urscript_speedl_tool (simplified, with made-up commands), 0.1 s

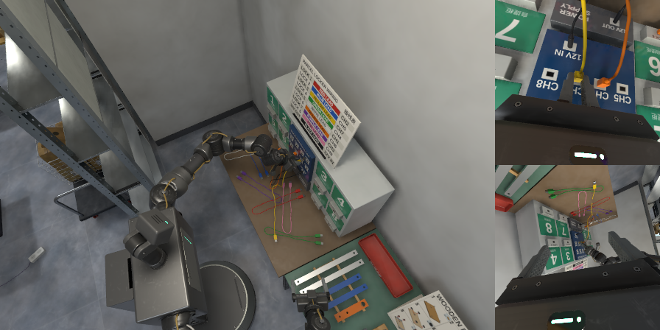R 111 1323 203, -3 57 82, -100 0 -4, 110. L 119 1388 800, 62 73 29, -42 0 91, 15. Base. Camera 1643, -9 86 49, 100 10 0

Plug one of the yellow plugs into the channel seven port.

right: speedl(in_tool([0.000, 0.000, 0.000, 0.00, 0.00, 0.00]), a=5)
right: rq_move(0)
left: speedl(in_tool([-0.013, -0.001, 0.012, 0.00, 0.00, 0.00]), a=5)
left: rq_move(255)
set_base([0.000, 0.000, 0.00])
